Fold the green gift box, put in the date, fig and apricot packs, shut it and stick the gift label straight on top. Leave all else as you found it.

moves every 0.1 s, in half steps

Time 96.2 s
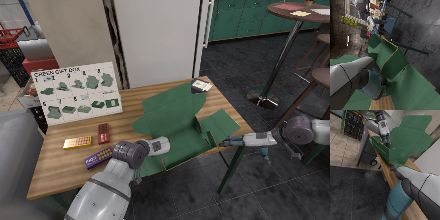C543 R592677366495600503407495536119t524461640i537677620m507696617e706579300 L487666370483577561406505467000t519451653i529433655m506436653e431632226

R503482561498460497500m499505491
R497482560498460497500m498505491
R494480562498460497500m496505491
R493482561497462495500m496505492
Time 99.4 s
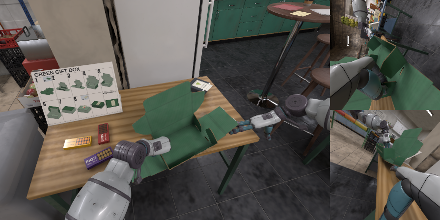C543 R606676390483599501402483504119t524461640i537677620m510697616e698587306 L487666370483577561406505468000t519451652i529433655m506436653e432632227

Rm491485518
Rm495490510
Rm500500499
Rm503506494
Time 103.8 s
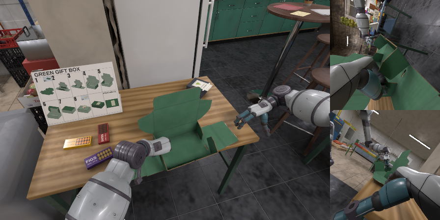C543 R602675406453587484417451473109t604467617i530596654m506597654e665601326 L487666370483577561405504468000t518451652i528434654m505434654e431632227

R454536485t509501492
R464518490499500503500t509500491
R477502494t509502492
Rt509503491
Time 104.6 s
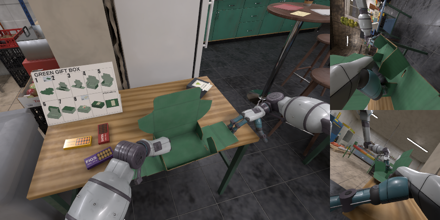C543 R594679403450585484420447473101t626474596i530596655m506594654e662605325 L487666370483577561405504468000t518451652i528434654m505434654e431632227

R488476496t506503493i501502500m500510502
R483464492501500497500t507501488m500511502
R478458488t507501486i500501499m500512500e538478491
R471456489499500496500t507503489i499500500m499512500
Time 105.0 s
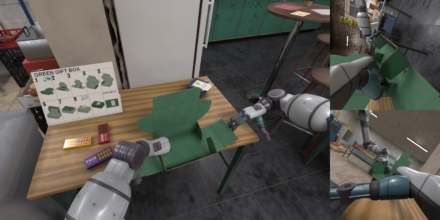C543 R592672402450585484419448473097t635479585i531597654m506597655e668602323 L487666370483577561405504468000t518451652i528434654m505434654e431632226

R464456490501500494500t506504491m499511500
R459460489t505503490m499506500
R459462489t507505485i500499500m499499501
R468476492t506505486m500492501
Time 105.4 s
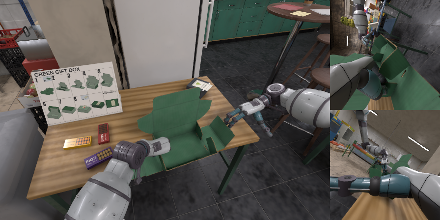C543 R585663399452587485418450473094t643485572i530597655m505602654e673599322 L487666370483577561405504468000t518451652i528434654m505434654e431632226

R484490498t505505488
Rt505506487
Rt504505489m500499500 Li501523489m502515492
Rt501502498m500502500
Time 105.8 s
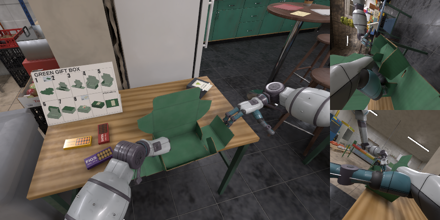C543 R584662399452586485418450473080t651494555i530595655m506594655e673599322 L487666370483577561405504468000t518451652i528434654m505434654e431632226

R493500500t481489541
R486496497t449484573
R481490493t414492580m500502500
R478488493t391513555 L499516498493500497500
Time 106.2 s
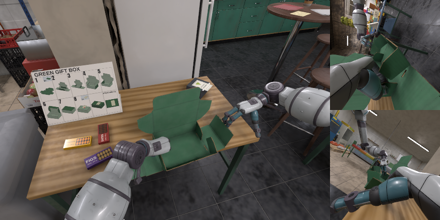C543 R581660398452586485418450473095t600479627i530595655m506594654e673599322 L487666370483577561405504468000t519451652i530434655m505434654e431632226

R480488492 L498516501492500498500
R481486493 L498514501492500498500
R482484495t490508500e503488505 L498512501492500498500
R481484496t498508499 L497512502491500497500
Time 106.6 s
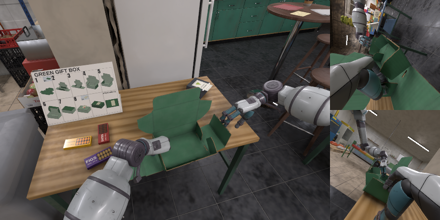C543 R578657397452587485418450473076t522498654i530596655m506595654e674598322 L487666370483579559406504467000t519451652i530434655m505434653e431631228

R482484495t499510499 L497510502
R484488494t500510500 L497508502492500498500
R489490498t500510500
Rt500511500
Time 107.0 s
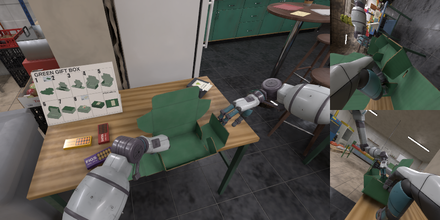C543 R575654396452587485418450473064t522511653i530596655m506595654e675596322 L486665370484581556406504468000t519451652i530434655m505434653e431630230

Rt500506500
Rt500506500
Ri500498500m501500500
Rt500502500i500501500m500502500 L498510501494500499500
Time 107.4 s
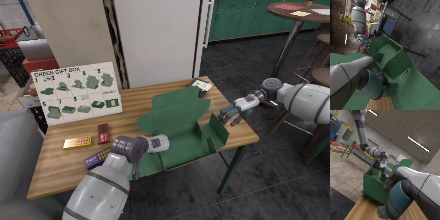C543 R575654396452587485418450473055t522519653i530595655m506595654e675596322 L486666370484581556406504467000t519451652i530434655m505434653e431630230

R497502499i500501500 L498510501493500497500
R487498495 L497508502493500497500t510463482
R469490487 L498508501492500498500
R456486481i500501500m500502501 L498508501
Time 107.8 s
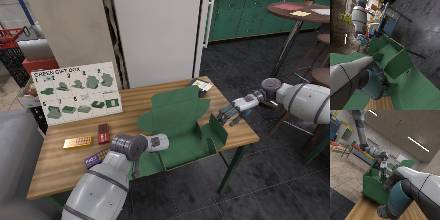C543 R572653395452587485418450473055t522519653i530596655m506595654e675597322 L486665371485583554406504468000t519451652i530434655m506434653e431630231

R452486479 L498508501
R451488480e494498506
R451488480
R450492483
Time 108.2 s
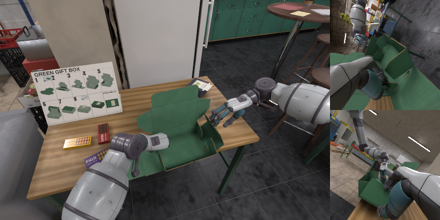C543 R562650390453587485418450473056t522519653i530595654m506597655e674596323 L486665371485583553406504468000t519451652i530434655m506434653e431630232

R449496481m500499499
R450500483
R453502484m500499500e484504508
R466504489i500502500
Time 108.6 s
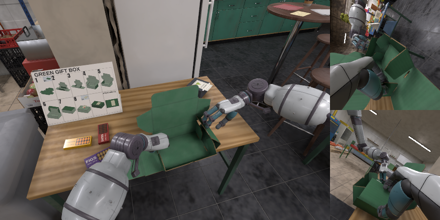C543 R552649387452587484418450473056t522519653i530596654m506596654e671598324 L486665371485583553406504468000t519451652i530434655m506434653e431630232

hold
hold
hold
hold
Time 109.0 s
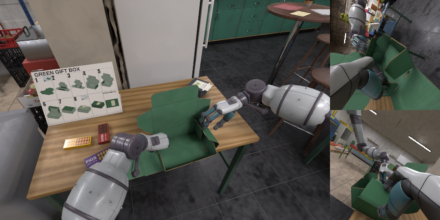C543 R550649386452586485418450473057t522519653i530597654m506596655e670598325 L486665371485583553406504468000t519451652i530434655m506434653e431630232

R484510491498502501500 L501514497500500500500
R469520482i500499501 L501518494504500502500
R461528478501502494500 L503520493507500503500
R463528481506502484500 L501520494508500502500
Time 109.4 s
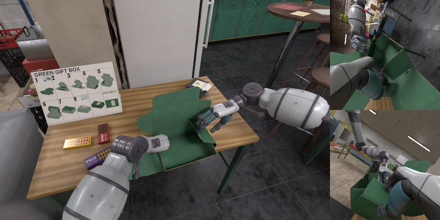C543 R546652383453587485417450474057t522519653i530598655m506596655e668600324 L486666370484581556405504468000t519451652i530434655m506434653e431631230

R468526485508500476500i501498500 L501522494507500503500
R474522486510500469500i501498499e487464528 L501524494504500502500m502516491
R479524490511500466500m500502500e485458532 L501522494501500502500
R487522495509500467500e486460529 L499522496t507464482i498525487m500512494
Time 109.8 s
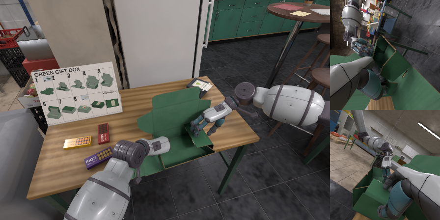C543 R541655381469595491409468472055t522520653i531596654m506595653e666594329 L486666370483577561405504468000t519451652i530435654m508434653e431631227

R492524496e486478519
R496526498502500489500i499500501m500502502e493494507
hold
R499528498
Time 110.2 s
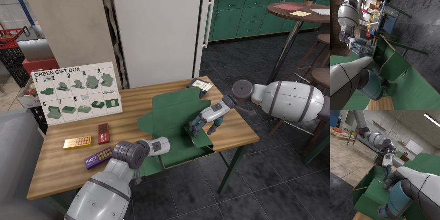C543 R541655381475597493407474472055t522520653i530595654m505595654e665591331 L487666370483577561405504468000t518451652i530435654m505434654e431631227

hold
R497528499502498492500m501503502
hold
hold
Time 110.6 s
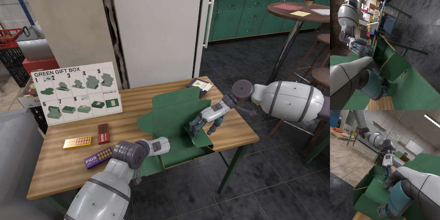C543 R541655381475597493408474472055t522519653i530595654m506595654e665591331 L486666370483577561405505468000t518451652i530435654m505434654e431631227

Ri499501501m501504502
hold
Rm501504503 Lt504479492i499514494m501507497
Lt500498500i500501500m500501500
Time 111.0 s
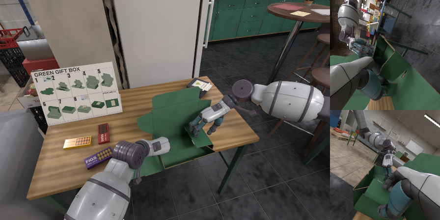C543 R541655381475597493408474472055t522519653i530595655m506596654e665591331 L487666370483577561405504468000t518452652i530435654m505434654e431631227

Ri500502500 Lt500501500i500499500m500499500
Rm500504502
Lt502500499i500499499m500499499
Rm500505502 Li500499500m500499500
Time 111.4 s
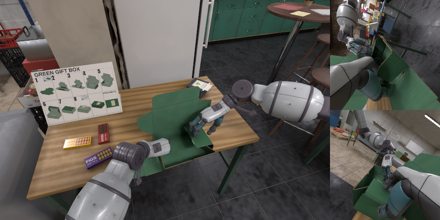C543 R541655381475597493408474471056t522519653i530596654m506596654e665591331 L487668369483578560405504468001t517454652i530433654m505433654e431632226

Ri499502501 Lt501503500i500496500m500495500
Lt503508500i500490500m500491500
Rm500504503 Lt504511501i500488500m501489501
Lt503511501i500488501m501489501
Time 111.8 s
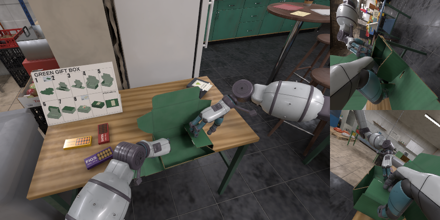C543 R541655381475597493408474471056t522519653i530596655m506596654e665591331 L487668369483578560405504468017t520461652i530424654m505424654e431632226

Ri499502500 Lt501511501i500489501m501489501
Lt500511500i500489500m500489500
Rm500505502 Lt500511500i500489500m500489500
Lt501509500i500491500m500491500
